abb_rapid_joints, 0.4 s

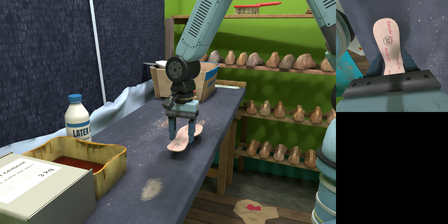R joints -61 27 -18 129 18 27 73, 498 348 48, 0 0 -100, 70 71 0, 53. Camera -236 721 403, 87 -38 -31, -40 -92 0
MoveAbsJ [-61.0,26.5,-17.9,128.6,17.8,27.1,73.4], vmax, fine, tool0;
g_MoveTo 52.5;

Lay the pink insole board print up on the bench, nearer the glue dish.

MoveAbsJ [-50.0,27.5,-18.0,125.6,16.9,29.1,63.6], vmax, fine, tool0;
g_MoveTo 42.7;
